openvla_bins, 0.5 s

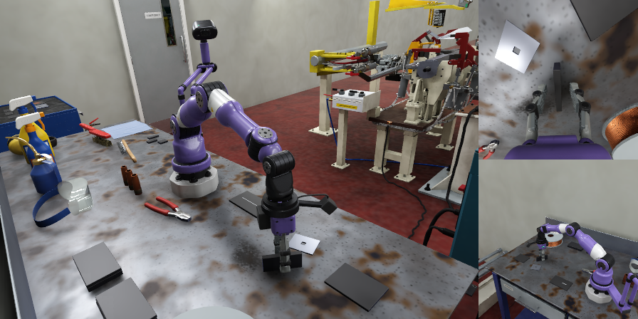R 86 196 617, 8 91 41, 10 40 -91, 39. Camera 1366, -8 -91 -41

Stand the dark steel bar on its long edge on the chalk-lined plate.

127 120 125 128 128 128 1
